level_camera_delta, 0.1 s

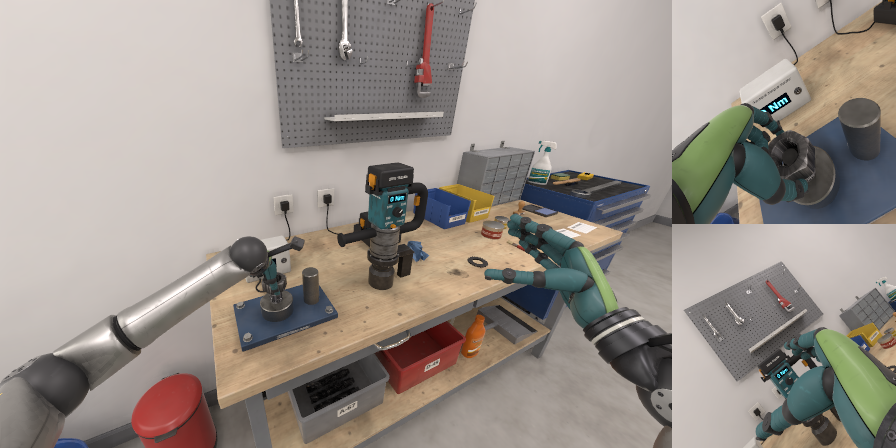R 263 209 357, -76 -4 65, 60 -40 69, 96, tips 15 -12 123, 21 106 124, 4 106 125, -13 107 122, -28 104 102. L -173 460 596, 12 98 19, 34 13 -93, 41, tips 19 -8 124, 16 -82 125, 6 -45 62, -10 -43 56, -22 -42 51. Camera 584, 0 43 90, 100 0 0

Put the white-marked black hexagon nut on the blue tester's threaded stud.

L500500500500502500508t499507500i499492500m500501504r500501501l500500502
